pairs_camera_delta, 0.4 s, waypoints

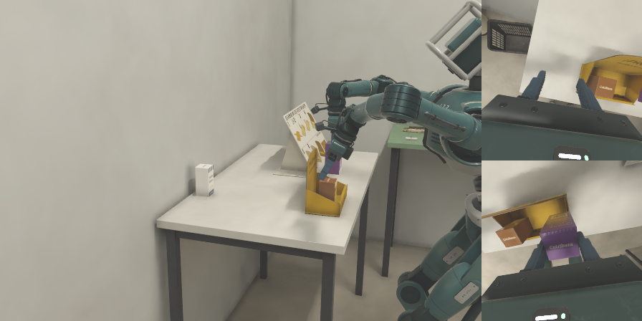R 352 -51 1834, 1 96 27, 31 -26 91, 55. L 267 40 1576, -40 84 37, 31 -26 92, 61. Base. Camera 647, -1 -96 -27

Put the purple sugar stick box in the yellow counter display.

R: position x=-3 y=+65 z=+6 rotation rx=-0.2 ry=+0.0 rz=+0.3 grip=-9 | L: position x=+0 y=+0 z=+0 | base forward=+0 left=+0 turn_left=+0.0
